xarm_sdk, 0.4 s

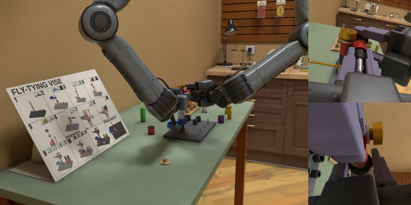R 240 69 167, 98 15 -11, 10 10 99, 42. L 188 120 167, 71 -70 0, -70 -71 0, 19. Base. Camera -839 594 424, 92 -32 -24, -33 -94 -3
right.set_servo_cartesian([239.7, 69.0, 167.0, 96.6, 4.8, 99.3])
right.set_gripper_position(382)
left.set_servo_cartesian([188.4, 119.7, 167.3, 139.8, -89.8, -4.5])
left.set_gripper_position(170)
base.move(0.0, 0.0, 0.0)

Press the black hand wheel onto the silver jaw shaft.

right.set_servo_cartesian([237.4, 71.8, 167.6, 96.6, 4.9, 99.3])
right.set_gripper_position(291)
left.set_servo_cartesian([189.2, 119.4, 167.9, 82.2, -89.9, 53.1])
left.set_gripper_position(0)
